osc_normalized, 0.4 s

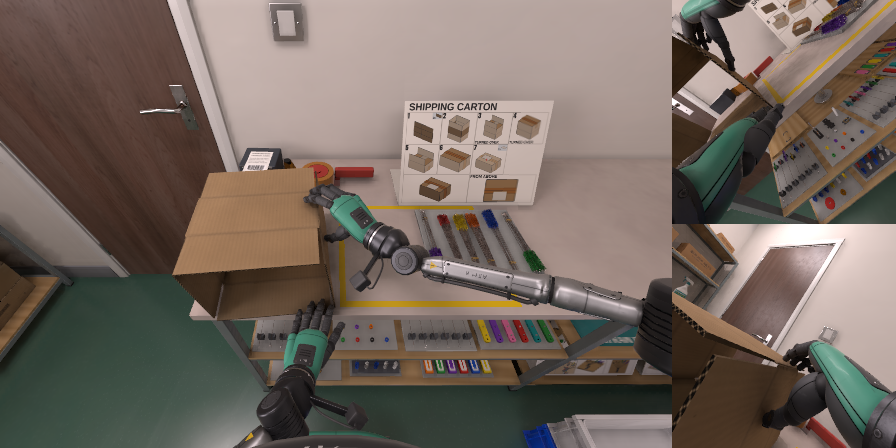R 525 36 976, 51 59 -62, 48 41 78, 84, tips 15 -2 125, 21 97 125, 4 98 125, -12 96 122, -27 95 107. L 302 36 786, 23 -3 -97, -96 15 -24, 29, tips 55 -104 74, 27 -143 97, 4 -154 101, -18 -144 98, -39 -121 88. Base. Head 0 45. Camera 93 0 1417, 69 0 -73, 0 -100 0

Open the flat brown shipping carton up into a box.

[0.000, 0.000, 0.000, 0.000, 0.000, 0.000, -0.72, -0.002, -0.001, -0.006, 0.000, 0.000, 0.000, 0.003, -0.008, 0.003, 0.000, 0.000, 0.000, 0.000, 0.000, 0.000, 0.002, -0.005, 0.012, 0.000, 0.000, 0.000, 0.70, 0.000, 0.000, 0.000, 0.000, 0.000, 0.000, 0.000, 0.009, 0.006, -0.006, -0.008, -0.011, 0.000, 0.000, 0.000, 0.000, 0.000, 0.000, 0.000, 0.000]
